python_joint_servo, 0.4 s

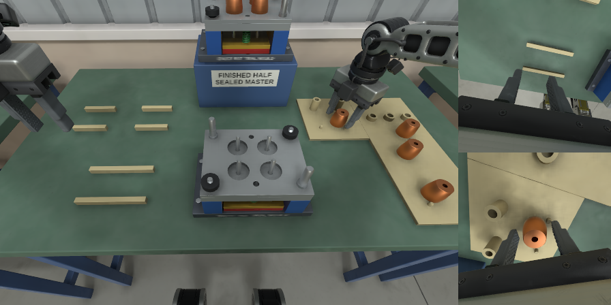R joints 93 40 -112 67 -80 73 83, 550 -304 25, 0 0 -100, -86 -51 0, 56. L joints 127 69 -117 118 -75 90 46, 370 300 173, 0 0 -100, 0 -100 0, 43. Torso joints 381. Base. Head 0 52. Camera 115 0 419, 62 0 -79, 0 -100 0
right.servo_j([1.627, 0.704, -1.947, 1.161, -1.389, 1.274, 1.455])
right.gripper.move(0.056)
left.servo_j([2.211, 1.202, -2.050, 2.052, -1.317, 1.579, 0.794])
left.gripper.move(0.043)
torso.move(0.381)
base.move(0.000, 0.000, 0.000)
head.move(0.001, 0.907)

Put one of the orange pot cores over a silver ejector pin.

right.servo_j([1.630, 0.707, -1.946, 1.167, -1.390, 1.276, 1.458])
right.gripper.move(0.029)
head.move(0.000, 0.906)
